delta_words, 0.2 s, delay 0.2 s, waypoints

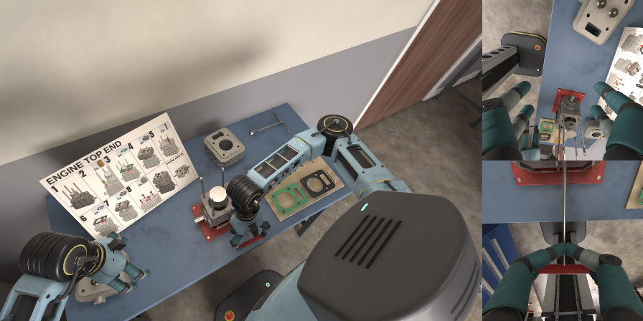R 62 760 216, 11 98 -18, 88 -1 47, 0, tips 19 -1 127, 19 7 127, -19 44 131, -19 -40 131. L -230 640 116, 15 98 14, -69 0 73, 82, tips 19 49 131, 19 -49 131, -19 -49 131, -19 49 131. Base. Camera 923, 5 84 54, 100 -6 0

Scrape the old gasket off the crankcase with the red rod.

R down 7 away 1 tipaway 0t500530474i500459457m500432463r500564462 L right 0 open 1t500500500i500500500m500500500r500500500 B500500500
